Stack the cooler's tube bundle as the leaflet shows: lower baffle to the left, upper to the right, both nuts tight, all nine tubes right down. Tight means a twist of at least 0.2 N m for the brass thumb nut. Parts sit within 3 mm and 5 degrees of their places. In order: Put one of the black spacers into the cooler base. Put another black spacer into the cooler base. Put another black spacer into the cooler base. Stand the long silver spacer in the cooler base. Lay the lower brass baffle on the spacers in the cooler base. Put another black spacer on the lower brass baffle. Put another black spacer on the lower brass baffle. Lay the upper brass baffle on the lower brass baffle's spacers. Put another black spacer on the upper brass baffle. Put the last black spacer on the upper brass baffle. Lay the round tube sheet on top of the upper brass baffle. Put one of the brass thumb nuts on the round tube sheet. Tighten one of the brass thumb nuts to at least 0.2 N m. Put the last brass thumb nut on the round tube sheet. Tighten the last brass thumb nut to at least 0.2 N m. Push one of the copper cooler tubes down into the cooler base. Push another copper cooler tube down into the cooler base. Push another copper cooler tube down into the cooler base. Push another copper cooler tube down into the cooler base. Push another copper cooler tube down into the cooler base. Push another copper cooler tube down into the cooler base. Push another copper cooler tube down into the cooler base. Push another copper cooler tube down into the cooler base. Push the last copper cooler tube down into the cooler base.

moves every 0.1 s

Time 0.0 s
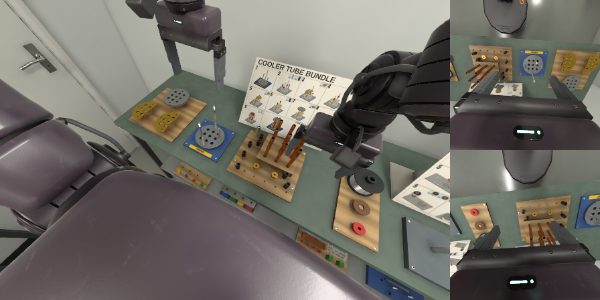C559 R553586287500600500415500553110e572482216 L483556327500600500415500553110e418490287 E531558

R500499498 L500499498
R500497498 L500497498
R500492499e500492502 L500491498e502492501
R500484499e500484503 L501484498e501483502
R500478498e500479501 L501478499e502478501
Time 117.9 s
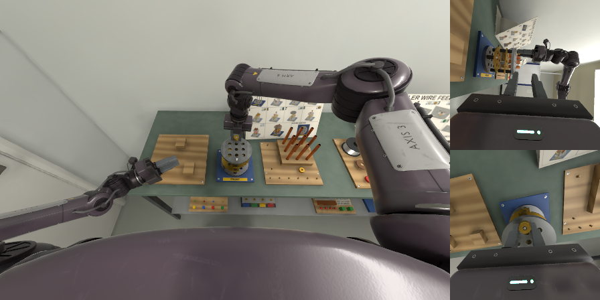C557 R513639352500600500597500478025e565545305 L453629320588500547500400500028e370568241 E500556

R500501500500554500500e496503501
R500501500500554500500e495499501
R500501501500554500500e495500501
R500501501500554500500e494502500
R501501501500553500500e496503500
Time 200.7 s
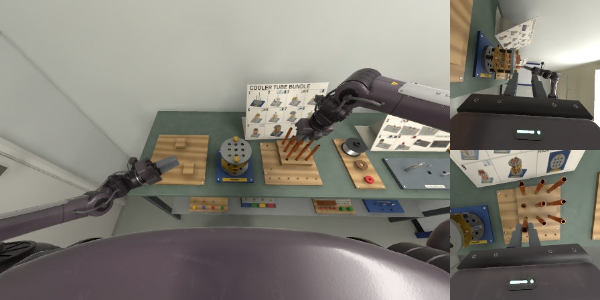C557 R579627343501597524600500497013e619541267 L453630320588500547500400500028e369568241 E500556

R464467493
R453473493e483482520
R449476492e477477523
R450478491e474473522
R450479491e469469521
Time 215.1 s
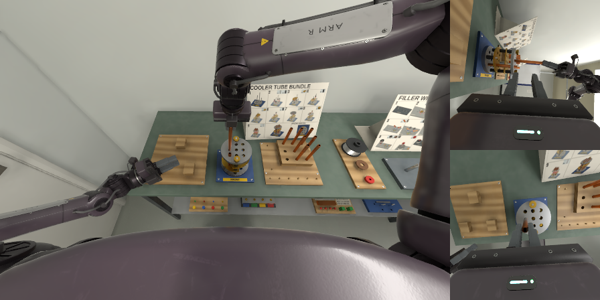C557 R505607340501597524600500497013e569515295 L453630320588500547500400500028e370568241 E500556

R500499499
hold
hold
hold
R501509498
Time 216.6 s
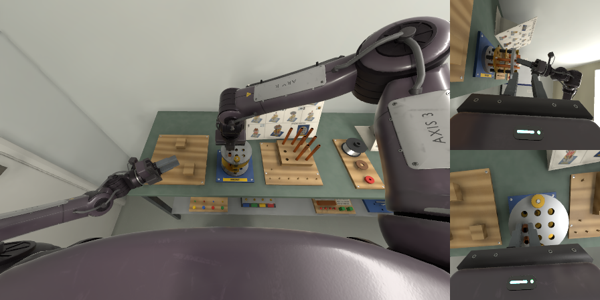C557 R505640340501597524600500497013e564532303 L453630320588500547500400500028e370568241 E500556

R501507498500500500510
R501503499500500500506
hold
hold
hold
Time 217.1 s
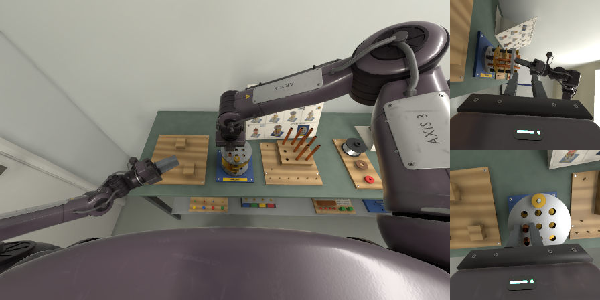C557 R505641340501597524600500497021e564533303 L453630320588500547500400500028e370568241 E500556

hold
hold
hold
R502489498
R504479500500500501511
R515478505
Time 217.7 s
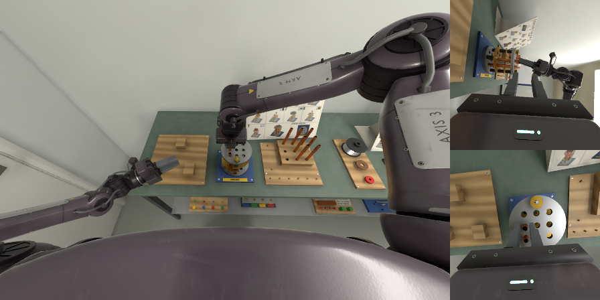C557 R506636340500597524600501497019e566531302 L453630320588500547500400500028e370568241 E500556

R529482509
R540488514e526490491
R546496516
R547499517
R547499517
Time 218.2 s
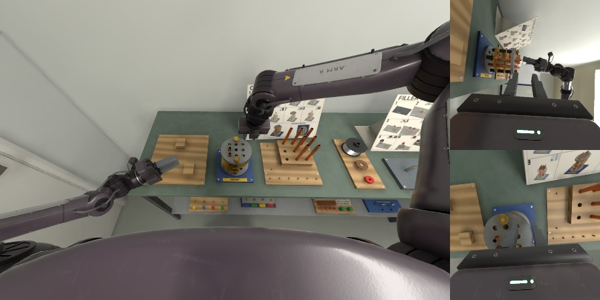C557 R529632349500597524600501497030e581527297 L453630320588500547500400500028e370568241 E500556

R547499517e529509490
R547500516e529513490
R547501516e527515490
R548500517e522511490
R548501517e519513491
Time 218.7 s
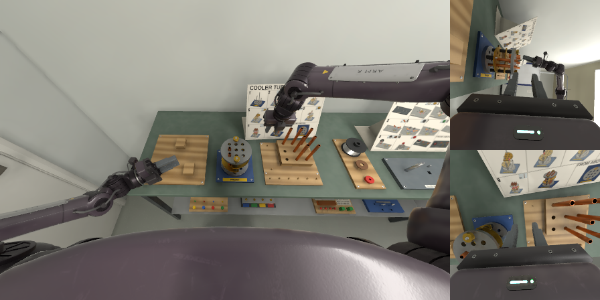C557 R552632358500597524600501497030e597533290 L453630320588500547500400500028e369568241 E500556

R547500517e517514492
R547500516
R545500516
R537500513
R528499509e504510499
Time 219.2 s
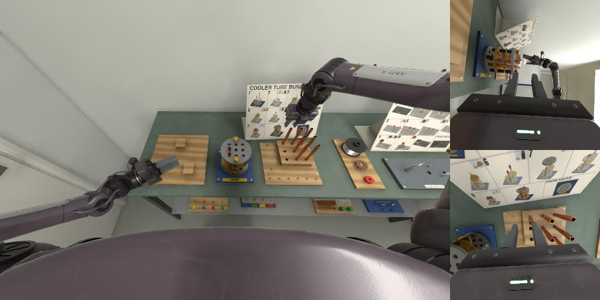C557 R578633367500597524600501497030e604537286 L453630320588500547500400500028e369568241 E500556

R516499505
R507500501
hold
R500499499
hold
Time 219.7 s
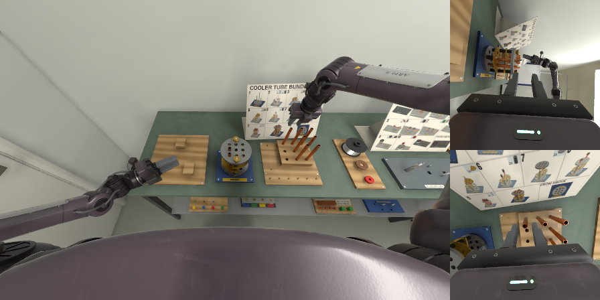C557 R581633368500597524600500497030e605539285 L453630320588500547500400500028e369568241 E500556

hold
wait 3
R499499498
hold
hold
hold
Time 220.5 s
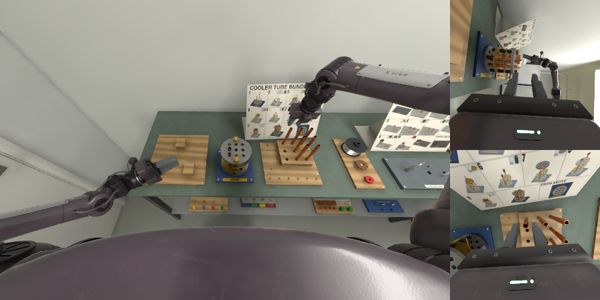C557 R580633368500597524600500497030e605539285 L453630320588500547500400500028e369568241 E500556

R501507499
R501514498
R501516498
R501515499500499500478
R500512499
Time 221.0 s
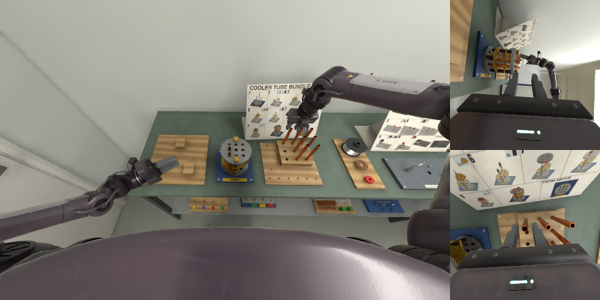C557 R580640368500597524600500498030e604542286 L453630320588500547500400500028e369568241 E500556

R500507498
R500503498
hold
hold
R501500499500500500495
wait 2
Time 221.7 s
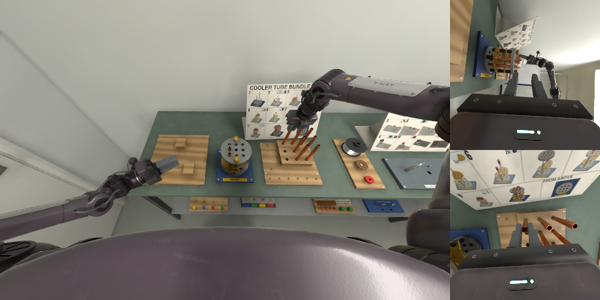C557 R580642368500597524600500498013e604543287 L453630320588500547500400500028e369568241 E500556

R500490499
R500478499
R500465499
R498459497
R486460494
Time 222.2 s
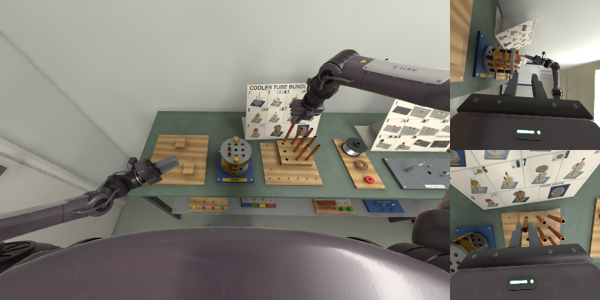C557 R580628368500597524600500498013e605538284 L453630319588500547500400500028e369568241 E500556

R472466491
R462472489
R457477487e486486507
R456479486e483486509
R456480486
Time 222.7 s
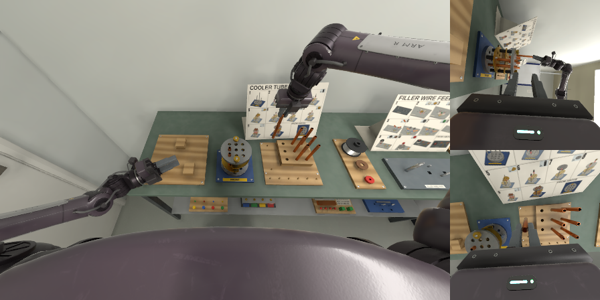C557 R557612362501597524600500498013e601530286 L453630320588500547500400500028e370568241 E500556

R455481486
R455481486
R455481486e473480509
R455481486e470478508
R456481485e470484508
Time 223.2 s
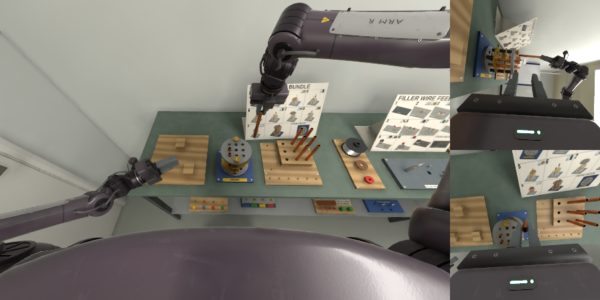C557 R532602355501597524600500498013e589521290 L453630320588500547500400500028e370568241 E500556

R456482485e467482505
R455483486e464482505
R456487486e464485504
R460499487e465490504
R469511489e471499506
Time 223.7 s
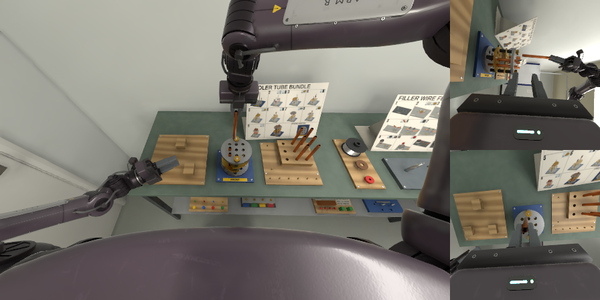C557 R510597349501597524600500498013e571513293 L453630320588500547500400500028e370568241 E500556

R483517493
R496517498
R502511499
R503504499
R501500498
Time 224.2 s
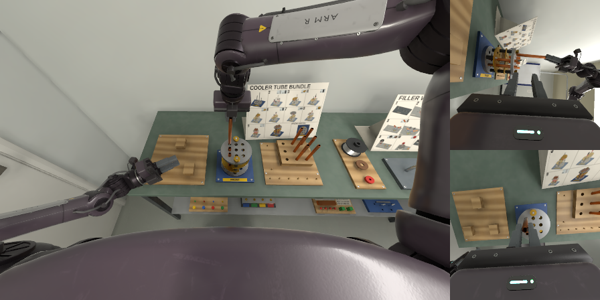C557 R505604348500597524600500498013e567515295 L453630320588500547500400500028e370568241 E500556

hold
hold
hold
hold
hold
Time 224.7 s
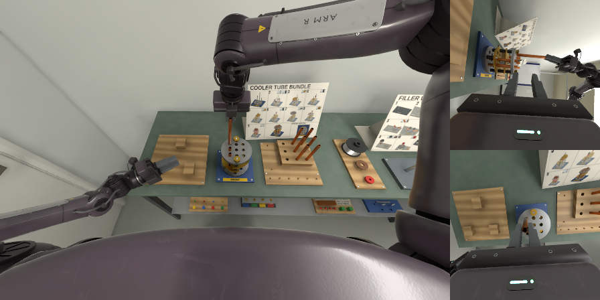C557 R505604348500597524600500498013e567515295 L453630320588500547500400500028e370568241 E500556

R503500499
hold
R502499498
hold
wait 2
R501502499
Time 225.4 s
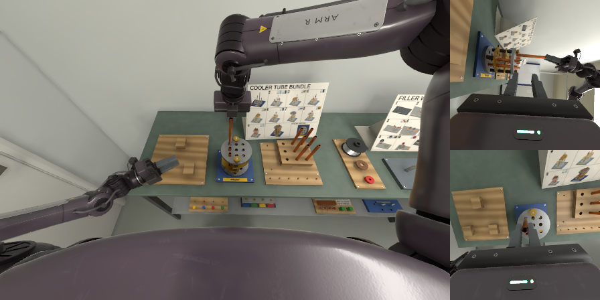C557 R505604348500597524600500498013e568515295 L453630320588500547500400500028e370568241 E500556

R501505499
R501506499
R501505499
R501503499
hold
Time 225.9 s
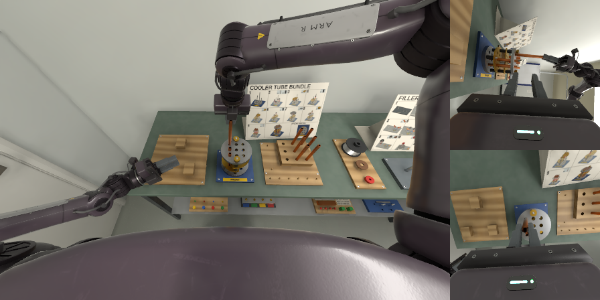C557 R505607348500597524600500498013e567517296 L453630320588500547500400500028e370568241 E500556

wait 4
R501498498
hold
hold
hold
R501509499
R501521499
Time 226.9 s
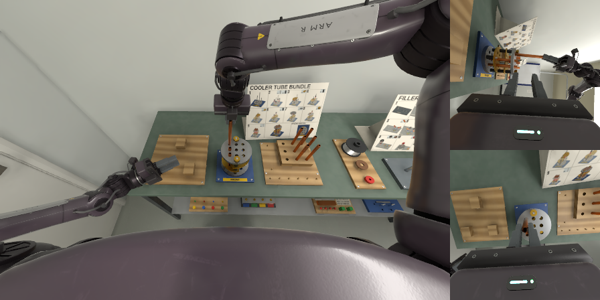C557 R505609348500597524600500498013e567518297 L453630320588500547500400500028e370568241 E500556

R501530499
R501536499
R501539498
R501538498e492518508
R501533498
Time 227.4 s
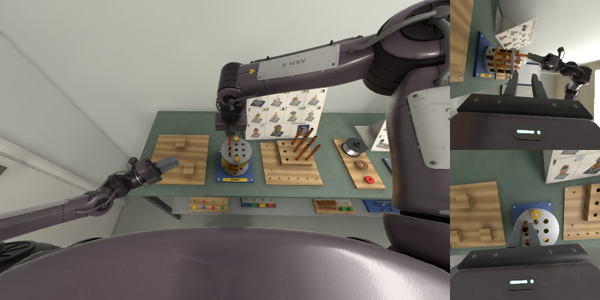C557 R505629347500597524600500498013e565528301 L453630320588500547500400500028e370568241 E500556

R501527498
R501521498
R501515499
R501510499
R501507499500501500510
